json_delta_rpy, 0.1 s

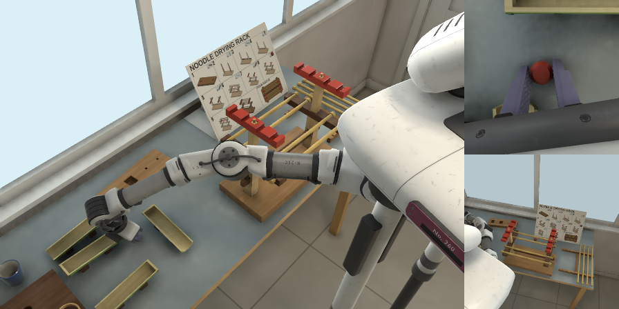R 604 542 16, 18 -30 -94, -86 -51 0, 26. Base. Camera -159 610 1100, 61 -32 -72, -47 -88 0

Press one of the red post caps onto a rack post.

{"arm": {"grip": 0.00}}
